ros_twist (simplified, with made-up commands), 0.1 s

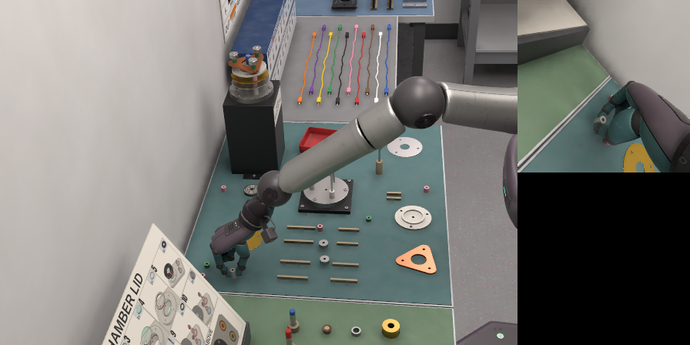R 733 267 27, 0 0 -100, 94 34 0, 1, tips 16 34 124, 16 56 125, 7 44 65, -10 41 57, -21 41 52. Base. Camera 308 1378 1180, 23 -77 -60, -97 -23 -8

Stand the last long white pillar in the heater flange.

twist: {linear: {x: -0.037, y: -0.076, z: 0.102}, angular: {x: 0.00, y: 0.00, z: 0.00}}
gripper: {position: 0.000}
thumb: {thumb_x: 0.000, thumb_y: 0.000, thumb_z: 0.000}
index: {index_x: 0.000, index_y: 0.000, index_z: 0.000}
middle: {middle_x: 0.000, middle_y: 0.011, middle_z: -0.006}
ring: {ring_x: 0.000, ring_y: 0.000, ring_z: 0.000}
little: {little_x: 0.000, little_y: 0.000, little_z: 0.000}
cmd_vel: {linear: {x: 0.000, y: 0.000}, angular: {z: 0.00}}
